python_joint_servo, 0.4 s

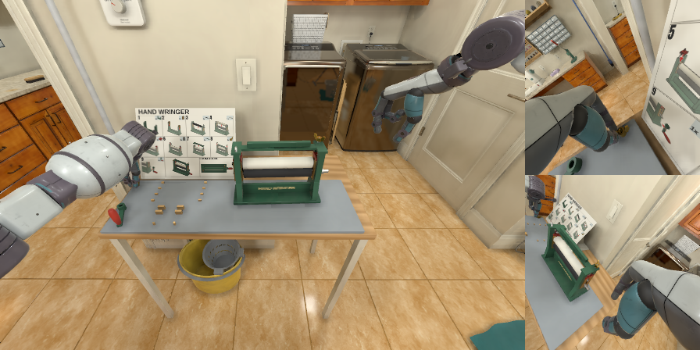R joints 145 72 -109 105 93 -59 11, 725 -393 326, 0 0 -100, 92 38 0, 24, tips 21 27 153, 22 89 154, 9 54 92. L joints 93 36 -64 59 32 -98 101, 909 468 38, 0 0 -100, -10 -99 0, 0, tips 21 -49 153, 25 -67 155, 9 -54 89. Torso joints 444. Base. Head -4 38. Camera 220 -7 592, 79 -6 -62, -8 -100 0
right.servo_j([2.529, 1.260, -1.902, 1.829, 1.632, -1.032, 0.189])
right.gripper.move(0.024)
right.move_thumb(0.021, 0.027, 0.153)
right.move_index(0.022, 0.089, 0.154)
right.move_middle(0.009, 0.054, 0.092)
left.servo_j([1.622, 0.631, -1.120, 1.037, 0.556, -1.702, 1.762])
left.gripper.move(0.000)
left.move_thumb(0.021, -0.049, 0.153)
left.move_index(0.025, -0.067, 0.155)
left.move_middle(0.009, -0.054, 0.089)
torso.move(0.444)
base.move(0.000, 0.000, 0.000)
head.move(-0.077, 0.664)

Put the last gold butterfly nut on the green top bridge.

right.gripper.move(0.023)
right.move_thumb(0.021, 0.028, 0.153)
right.move_middle(0.009, 0.054, 0.093)
left.servo_j([1.623, 0.631, -1.119, 1.039, 0.556, -1.705, 1.761])
left.move_thumb(0.023, -0.064, 0.147)
left.move_index(0.028, -0.053, 0.149)
left.move_middle(0.009, -0.054, 0.083)
